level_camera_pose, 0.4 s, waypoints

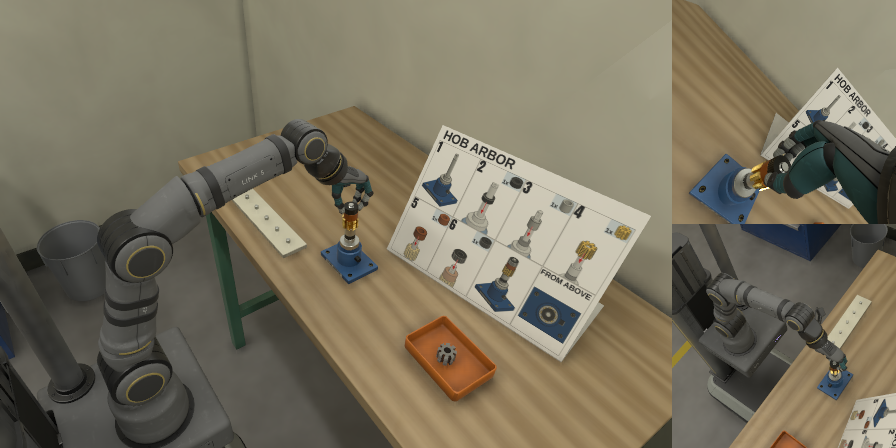R 36 624 787, 0 100 0, 86 0 50, 21, tips 14 22 104, 20 54 105, 5 57 105. Base. Camera 781, 1 65 76, 100 -1 0
R509656447500600500586500550021t500500500i500500500m500500500 B500500500

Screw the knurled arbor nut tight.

R509656447500600500586500550034t500491500i500509500m500508500
